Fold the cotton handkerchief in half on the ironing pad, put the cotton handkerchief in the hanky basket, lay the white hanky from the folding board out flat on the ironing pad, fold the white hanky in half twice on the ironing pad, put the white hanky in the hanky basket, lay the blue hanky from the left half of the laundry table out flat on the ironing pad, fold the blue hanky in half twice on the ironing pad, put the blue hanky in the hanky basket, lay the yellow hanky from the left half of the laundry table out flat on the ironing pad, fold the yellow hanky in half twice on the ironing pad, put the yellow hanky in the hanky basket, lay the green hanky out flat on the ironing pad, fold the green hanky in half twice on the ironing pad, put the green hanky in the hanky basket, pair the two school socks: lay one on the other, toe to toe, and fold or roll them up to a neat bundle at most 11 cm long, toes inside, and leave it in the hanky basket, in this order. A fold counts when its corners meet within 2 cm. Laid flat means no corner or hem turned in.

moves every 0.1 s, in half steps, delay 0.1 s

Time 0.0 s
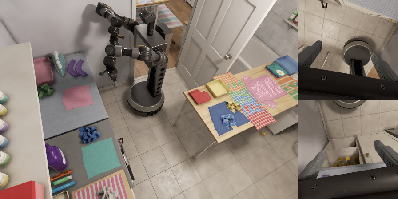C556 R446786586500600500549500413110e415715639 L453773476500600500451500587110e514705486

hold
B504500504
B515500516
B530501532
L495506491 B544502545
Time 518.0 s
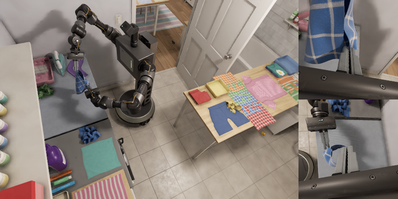C556 R384752481498580440417465456002e388695588 L399797479451523584587505550002e500770415

R490502512504536485500 L506488477487496497500e511466499
R491502514506536487500 L506488477487496497500e514464496
R491504514507538485500 L506492477487496497500
R493500512506536487500 L506486477487496497500
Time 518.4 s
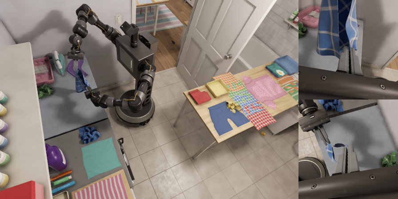C556 R382752484491583445404477482002e391694586 L400794473449532580585508551002e502761415

R493504512504536485500 L506490477487496497500
R490504512504538485500 L503490477487496497500
R487504513504538485500 L502490478485498496500
R488506511501536486500 L501488480484496497500
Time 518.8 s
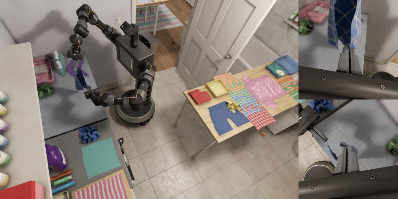C556 R380753486486586451401488507002e392694585 L401792468448541575584511553002e504754415

R487506510500536487500 L498490480484496497500
R485506509499538489500 L494490482484496497500
R484506507496538489500 L491490482483496496500
R484510507494538488500 L490490484481494498500
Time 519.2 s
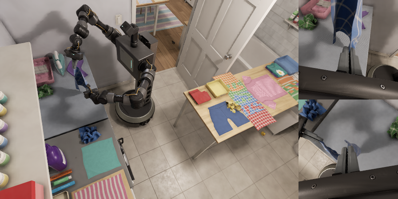C556 R377754488481587454405496530002e392694584 L400791465447549569583515553002e504750416

R482510509494538488500e496502499 L488490483481494498500
R480510509493538489500e497500497 L487490484483494499500
R479508506493536489500 L487490484483494499500
R481510505493536489500 L489492486481494498500
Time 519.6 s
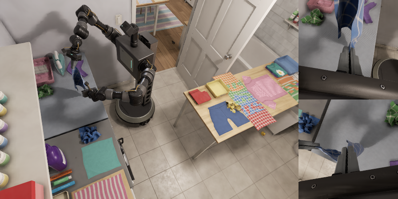C556 R373756489476586455416505554002e391695583 L398789461445558560581521554002e502742418

R479510506493538489500 L487490484481494498500
R481510508493538489500 L487488484481494498500
R481510508493538489500 L487488484481494498500
R481510508493536489500 L487488484481494498500
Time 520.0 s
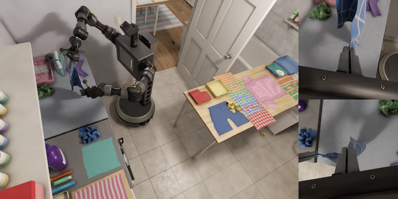C556 R369758491472586458434514574002e389696582 L395787458443566550579527554002e500736420

R479510506493538489500 L487490484481494498500
R479510506493538489500 L487490484481494498500
R481512505493538489500 L484490485481494498500
R481512505493538489500 L483492483481494498500
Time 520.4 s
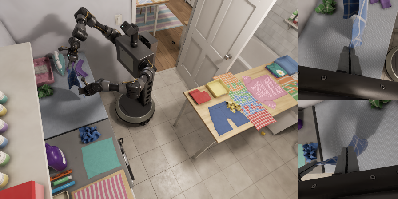C556 R365761492468587462458523588002e388698581 L392785455443572538578533554002e497730424

R477512502492538491500e499506489 L480492484481494498500
R473514501490538490500e496508489 L478492482481494498500
R473516499489536491500 L475492483481494498500
R468516498489536491500 L471492482481494498500
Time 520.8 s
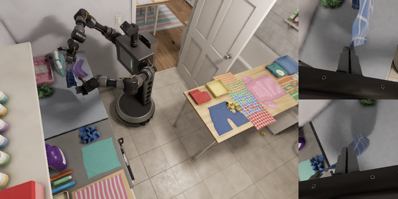C556 R360764492464587466487532594002e386701578 L387783451443578525576539552002e491723430

R468518495488536493500 L467496483483494496500
R467518493486536491500 L465496482483494496500e458478538
R465520492486536491500 L464496481481496495500e456480542
R465518492486536491500 L463496483481496495500e455484543
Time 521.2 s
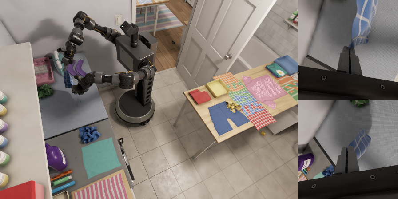C556 R354767491461586467511539591002e384704575 L381782447444582514575543550002e485720435

R465520492485536493500 L463498483483494496500e455488543
R465520489485536493500 L461498481483494496500
R465520489486536491500 L462496480481494495500
R465520489486536491500 L464496481481494495500
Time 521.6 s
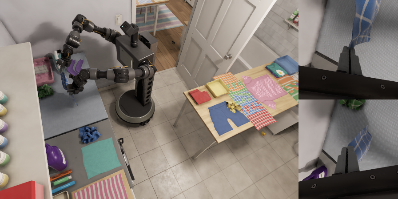C556 R346771489458585469536547581002e382709572 L373782444447585502575546547002e476718444

R465520492485536493500 L464496481483494496500
R465520492485536493500 L463496483483494496500
R465518492485536493500 L461496481480494496500
R465520492486536491500 L464496481480494496500e448522548
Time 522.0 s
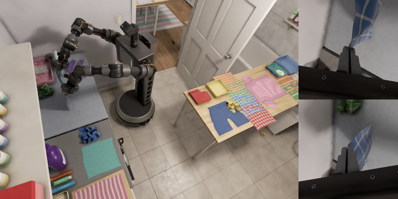C556 R339776488455585472557552563002e380714568 L365781440450586489575550544002e466718454

R468518492488534493500 L467496483483496496500e449530544
R472516493489530494500 L471498484485496496500e453534542
R481512495491522495500 L477500487490496497500
R487508497494514498500 L485498493493498499500
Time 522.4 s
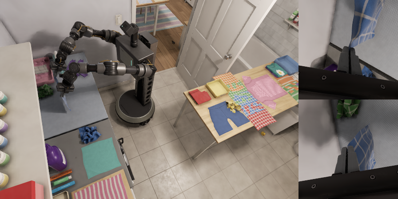C556 R332779486453585475573553544002e379719563 L359780436453585478575552540002e455724464

R493502499496508499500 L491496498
L497496500497500500500
hold
hold
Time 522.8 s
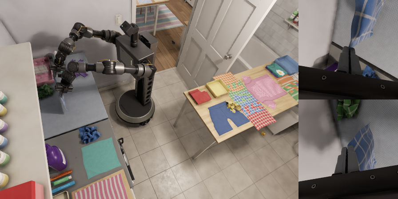C556 R331780486453585475575553539002e379720562 L357780436453585476575553539002e452726468

hold
hold
hold
hold
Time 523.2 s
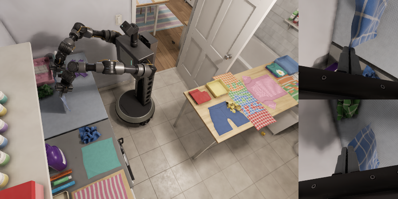C556 R331780486453585475575553539002e379720562 L357780436453585475575553539002e452726468

hold
hold
hold
hold
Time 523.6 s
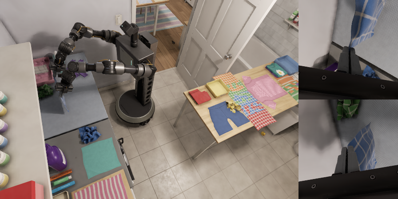C556 R331780486453585475575553539002e379720562 L357780436453585475575553539002e452726468

hold
R506510505 L507510501
R511522509 L516524503500500503500
R519534515497498500500 L523534506
